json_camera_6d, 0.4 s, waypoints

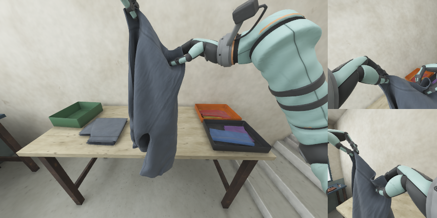R 24 -130 295, -89 36 29, -9 -75 65, 4, tips 12 32 104, 17 47 105, 3 49 104. L -67 -221 250, 47 52 71, -13 84 -53, 0, tips 12 -33 106, 18 -43 106, 3 -43 106. Base. Head 0 18. Camera 1350, 0 -88 -48
{"right": {"position": [0.024, -0.130, 0.295], "rotation": [-0.454, -0.550, -0.701, -0.094, -0.753, 0.652], "gripper": 0.004, "thumb": [0.012, 0.032, 0.104], "index": [0.017, 0.047, 0.105], "middle": [0.003, 0.049, 0.104]}, "left": {"position": [-0.067, -0.221, 0.250], "rotation": [0.871, -0.152, -0.467, -0.134, 0.840, -0.525], "gripper": 0.000, "thumb": [0.012, -0.033, 0.106], "index": [0.018, -0.043, 0.106], "middle": [0.003, -0.043, 0.106]}, "base": [0.000, 0.000, 0.000], "head": [0.000, 0.315]}

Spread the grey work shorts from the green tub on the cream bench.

{"right": {"position": [0.024, -0.130, 0.295], "rotation": [-0.448, -0.554, -0.702, -0.091, -0.753, 0.652], "gripper": 0.070, "thumb": [0.012, -0.003, 0.105], "index": [0.018, 0.081, 0.105], "middle": [0.003, 0.080, 0.105]}, "left": {"position": [-0.067, -0.221, 0.249], "rotation": [0.871, -0.153, -0.467, -0.134, 0.840, -0.525], "gripper": 0.000, "thumb": [0.015, -0.058, 0.095], "index": [0.016, -0.026, 0.098], "middle": [0.004, -0.034, 0.102]}, "base": [0.000, 0.000, 0.000], "head": [0.000, 0.316]}
